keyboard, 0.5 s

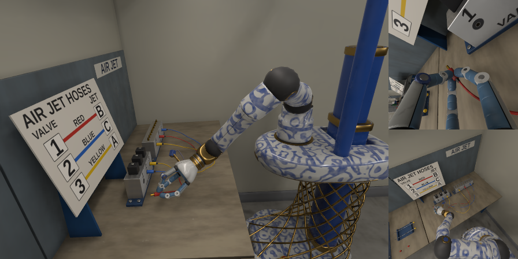R -148 503 614, -80 42 -43, 37 91 20, 7, tips 0 -9 144, 12 4 146, -13 4 145. Base. Camera 572, -3 41 91, 100 6 0

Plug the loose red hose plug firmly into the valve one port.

> a9 r8 w46 i3 e17 l9 x7 middle 1 0 -1
